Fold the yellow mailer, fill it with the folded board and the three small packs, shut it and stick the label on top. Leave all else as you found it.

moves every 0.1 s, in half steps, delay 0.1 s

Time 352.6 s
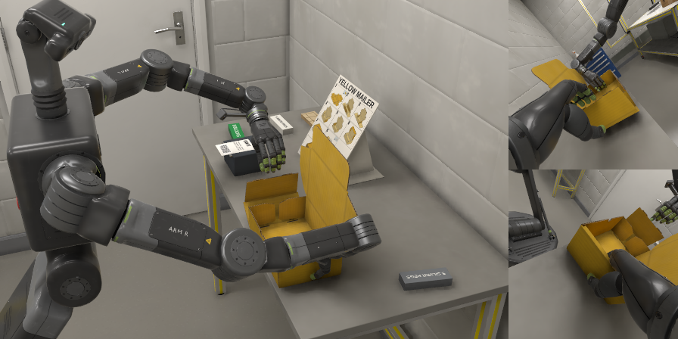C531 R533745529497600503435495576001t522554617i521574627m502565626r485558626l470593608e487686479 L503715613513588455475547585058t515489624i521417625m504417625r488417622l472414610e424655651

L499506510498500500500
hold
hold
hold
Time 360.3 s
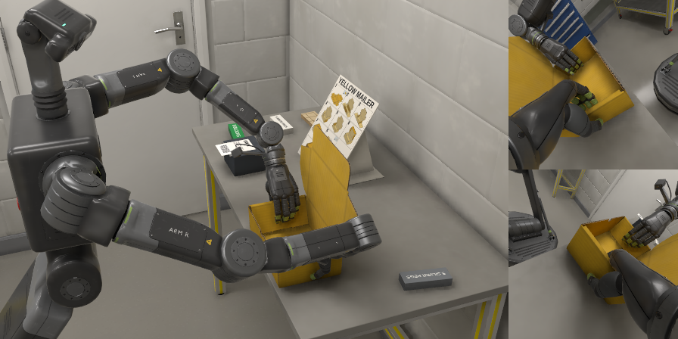C531 R533745529496600503435495576001t523554617i521575627m503565626r485558625l470593608e487686479 L511739588500600499471500596030t516475624i521431625m504430625r488429622l473432609e446648632

Lr500502500
Lt501490498i500504500
Lt500494499i500502500m500501500
Lt500496499i500501500m500499500r500501500
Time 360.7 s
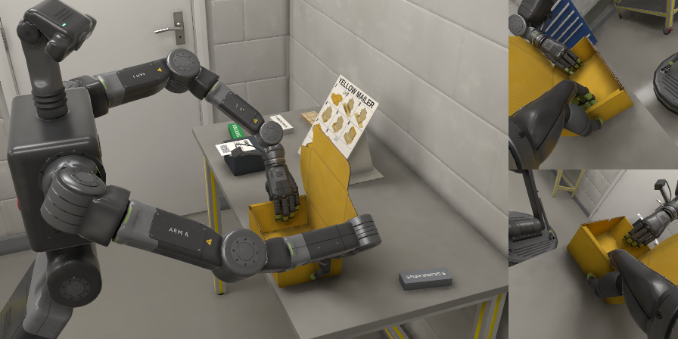C531 R533745529496600503435495576001t523554617i521575627m503565626r485558625l470593608e487686479 L511739589500600500471500596026t516474624i521433625m504433625r488431622l473434609e446648632

L502500498t500491498i500503499m500501500r500501500
L500506504t501483495i500507498m500503499r500502499
L501510510t502478494i500509498m500504499r500503499e495514507
L501512512i500509498
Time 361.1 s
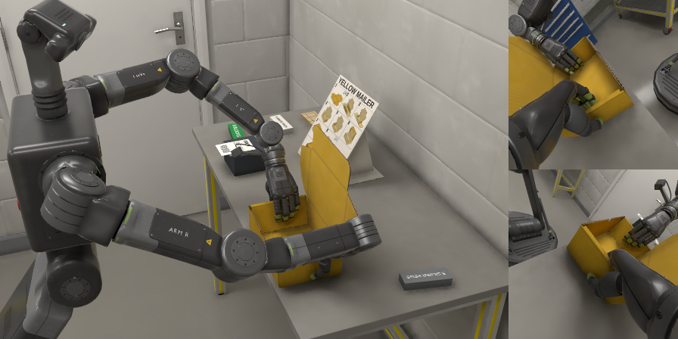C531 R533745529496600503435495576001t523554617i521575627m503565626r485558625l470593608e487686479 L511739589500600499471500596025t516473624i521434625m504433625r488433621l473434609e445648632

L501508508i500510497m500505499l500503500e493516509
Lt501484495i499512497m500507499
hold
L502508504502498500500
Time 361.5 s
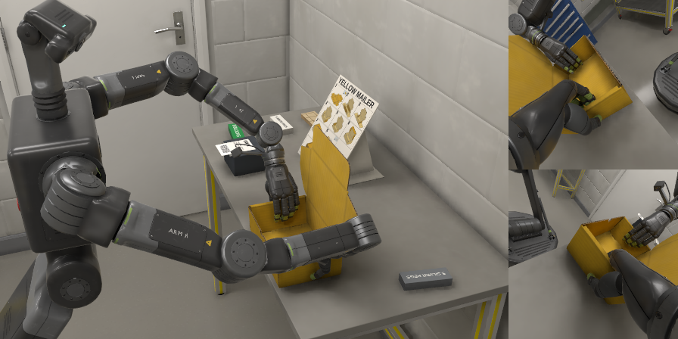C531 R533745530497600503435495576001t523554617i521574627m503565626r485558625l470593608e487687479 L510740590500600499472501596019t516468623i521434625m504434625r488434621l472437609e444651634

hold
hold
hold
hold
L501506506496500498500t501482494i500513496r500502500
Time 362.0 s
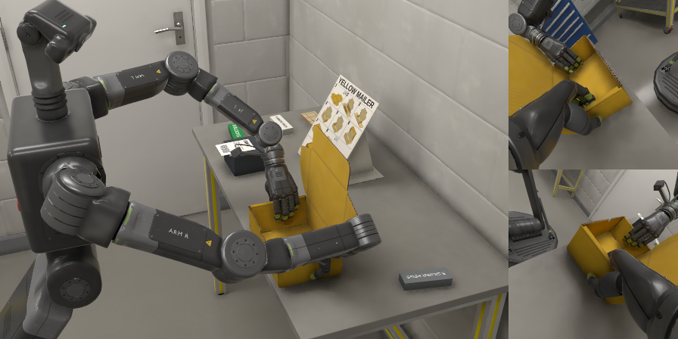C531 R533745530497600503435495576001t523554617i521574627m503565626r485558625l470593608e487687479 L510739590500600499471501596019t516469623i521435625m504434625r488434621l472437609e444650634

L501504508492500499500t501481494m500507498
L501504508490498497500
L501502508490498497500m501507497r500503499
L501500506490500497500
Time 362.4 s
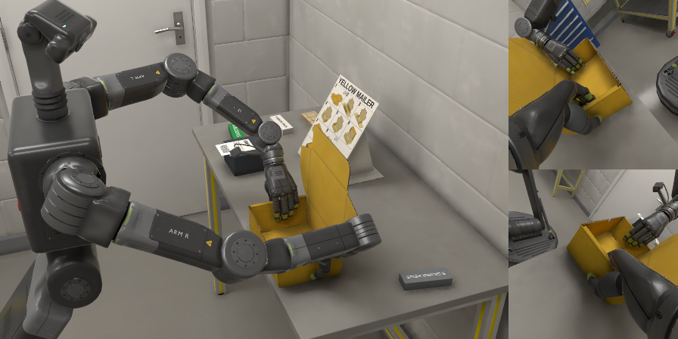C531 R533745530497600503435495576001t523554617i521574627m503565626r485558625l470593608e487687479 L510739590502600494471506595018t516467623i521435625m504434626r488434621l472437609e443652635

L500500504490500497500
hold
hold
L502500502
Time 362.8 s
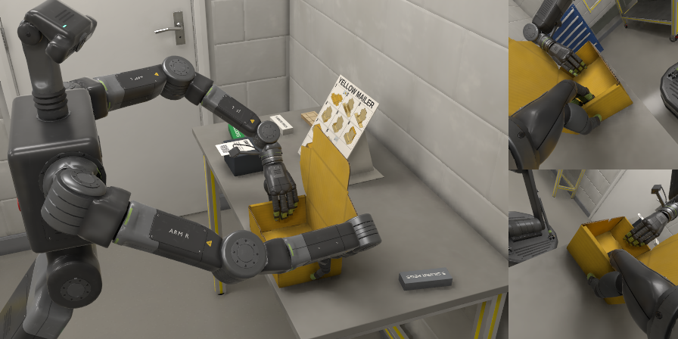C531 R533745530497600503435495576001t523554617i521575627m503565626r485558625l470593608e487687479 L510739591503599489471512595017t516467623i521435625m504434625r487435621l472437609e441655637

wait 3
Lt500484494i499514495m500508497r500504499l500501500
hold
hold
L500500502496500498500t502474489i499519493m500510496r501505498l501502500
L500500504492500499500t503472488i499520493m500511496
L500500504490500499500t503470487i499522492m500513495r501505498l501502499
L502500504492498499500l500503499
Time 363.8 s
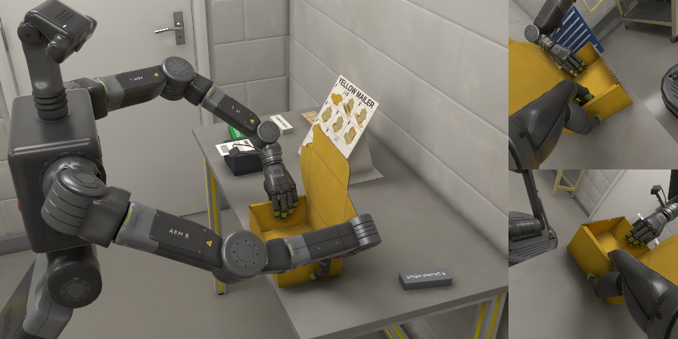C531 R533745530497600503435495576001t523554617i521575627m503565626r485558625l470593608e487687479 L510739591504599487472514595016t515466623i520435625m504435625r488435621l473437609e440656638

L502502504492498497500
L502502504492498497500l500502500
L500500504492498497500
L502500504492498497500
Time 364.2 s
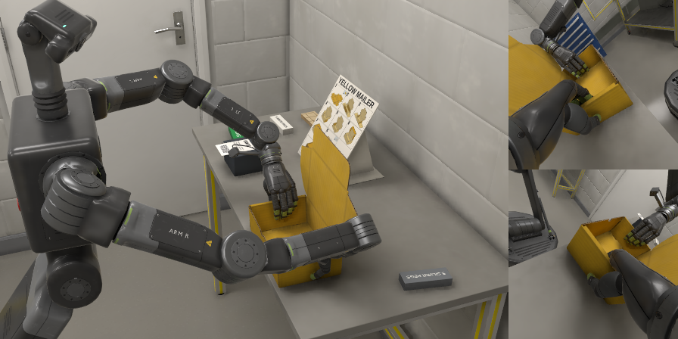C531 R533745530497600503435495576001t523554617i521575627m503565626r485558625l470593608e487687479 L510739591505598482472519594014t515465623i519437625m503436625r488436620l472437609e439659639

L502500502t503473488m501510496l501504499
L502500500496500500500
L502500498498500500500
hold
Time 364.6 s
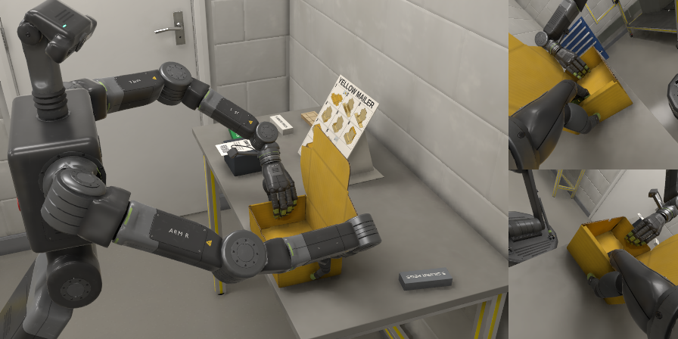C531 R533745530497600503435495576001t523554617i521575627m503565626r485558625l470593608e487687479 L510739591507597478472523593008t515463622i519440624m504439624r488438620l472438609e438660640

Li501515493m500506497r500502500
hold
Lt503474488i500516494m500507498l500503499
hold
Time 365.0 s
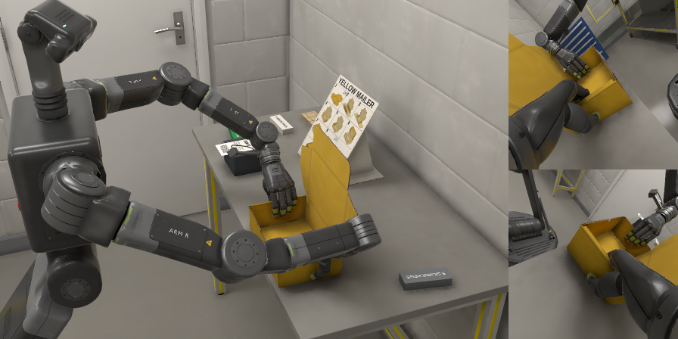C531 R533745530497600503435495576001t523554617i521575627m503565626r485558625l470593608e487687479 L510739592507597478472523593004t515461622i521443623m504442623r488440620l472439609e438660640

Ll500503499
L504500496r500501500
hold
hold
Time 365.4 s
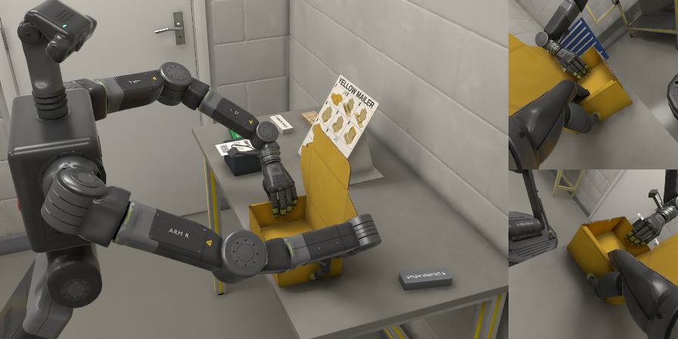C531 R533745530497600503435495576001t523554617i521575627m503565626r485558625l470593608e487687479 L510739592506597478472523593004t515461622i520443624m504442624r488440620l472439609e438660640

L504502496502500500500
L503504494506500501500
L503506494508498503500
L503508494508498503500r500502500l501503500
L504510496508500503500
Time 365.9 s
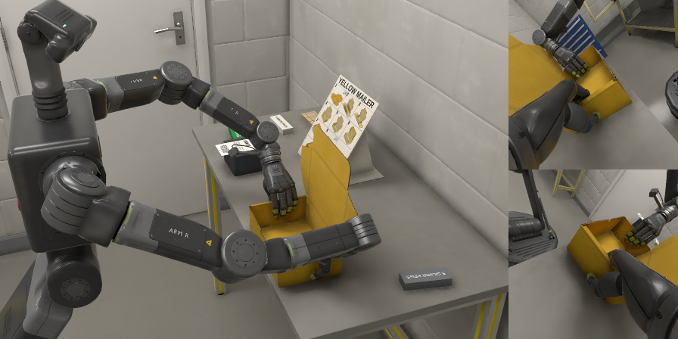C531 R533745530497600503435495576001t523554617i521575627m503565626r485558625l470593608e487687479 L510740592505598481472519594004t515461622i520443624m504442624r488440620l472439608e439659639

L504512496508500503500
L502514496510500503500r500503499l500504499
L502516496510500503500
L502518496510500503500
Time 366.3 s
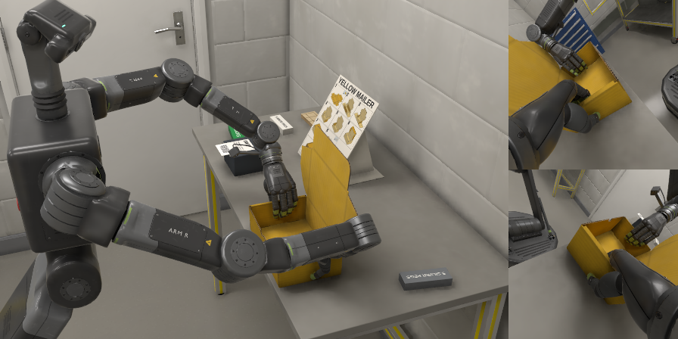C531 R533745530497600503435495576001t523554617i521574627m502565626r485558625l470593608e487687479 L510740592504599487471514595004t516461622i520443624m504442624r488441620l473440609e440657638

L502520498508500503500
L502522498509498505500
L502524498509498505500t504471485i500516493m501507497r500501500l500501500
L502524498508500503500
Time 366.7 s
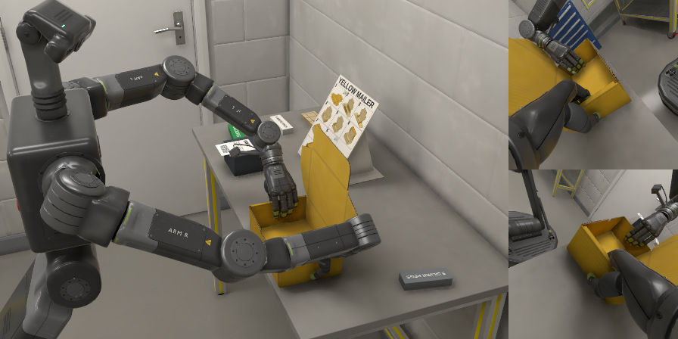C531 R533745530497600503435496576001t523554617i521574627m502565626r485558625l470593608e487687479 L510740592503600493471508595004t516462622i520444624m504443624r488442620l472442608e442654636

hold
R496528500
hold
hold
L500524498500500502500
